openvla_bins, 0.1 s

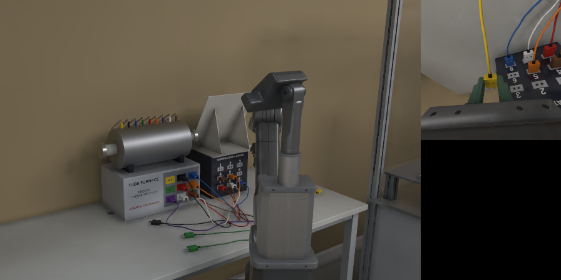R 217 108 2072, -19 71 68, -93 9 -35, 24. Base. Camera 781, 1 -97 -25

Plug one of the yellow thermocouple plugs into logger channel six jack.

128 127 111 129 116 125 0 128 128 128
